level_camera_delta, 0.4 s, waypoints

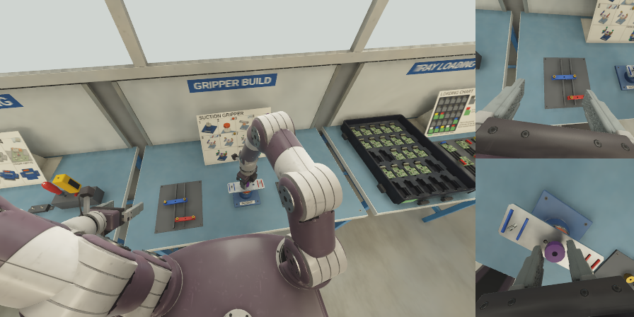R 43 774 433, 0 100 1, 63 -1 78, 39. L -386 585 237, 2 75 67, 100 1 -5, 94. Base. Camera 893, 0 80 60, 100 0 0

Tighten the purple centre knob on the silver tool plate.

R500499500500397498500 L501500500 B501500500
